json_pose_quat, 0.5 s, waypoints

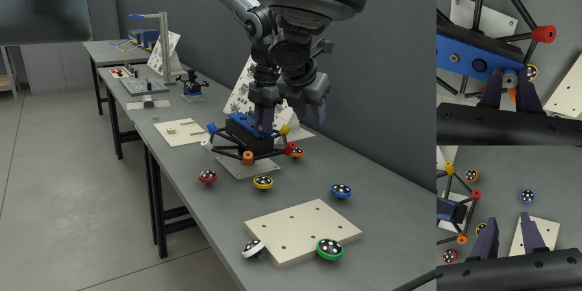R 530 -185 266, 51 26 -82, 45 -89 0, 36. L 520 4 172, 0 0 -100, 19 -98 0, 24. Base. Camera 53 -768 531, 35 83 -43, 92 -39 0
{"right": {"position": [0.530, -0.185, 0.266], "rotation": [0.069, -0.928, -0.220, -0.293], "gripper": 0.036}, "left": {"position": [0.520, 0.004, 0.172], "rotation": [0.001, -0.995, -0.097, 0.000], "gripper": 0.024}, "base": [0.000, 0.000, 0.000]}

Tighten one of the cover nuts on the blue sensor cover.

{"right": {"position": [0.530, -0.186, 0.266]}, "left": {"position": [0.520, 0.004, 0.173], "rotation": [0.000, -0.911, 0.413, 0.000], "gripper": 0.000}}
